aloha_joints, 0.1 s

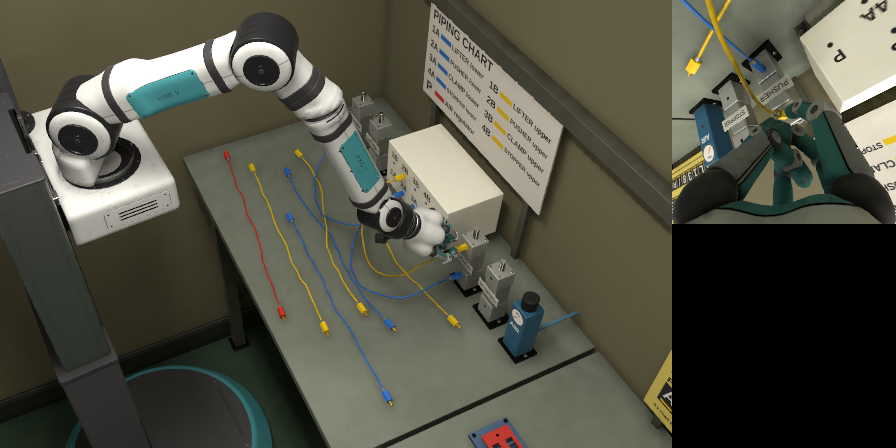R joints 33 59 97 -50 -26 26, 677 -295 160, 70 -5 -71, 71 -5 71, 23, tips 0 32 91, 15 -5 146, -3 -11 124, 8 -14 107, -15 -5 147. Torso joints 940. Base. Camera -77 -1137 1398, 34 60 -73, 87 -49 0
[0.573, 1.032, 1.697, -0.876, -0.460, 0.448, 0.15, 0.000, 0.032, 0.091, 0.015, -0.005, 0.146, -0.003, -0.011, 0.124, 0.008, -0.014, 0.107, -0.015, -0.005, 0.147, 0.940, 0.000, 0.000, 0.000]

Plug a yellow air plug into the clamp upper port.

[0.533, 0.959, 1.809, -0.839, -0.489, 0.393, 0.19, 0.000, 0.028, 0.100, 0.015, -0.005, 0.146, -0.012, -0.016, 0.111, 0.012, -0.016, 0.094, -0.015, -0.005, 0.147, 0.940, 0.000, 0.000, 0.000]
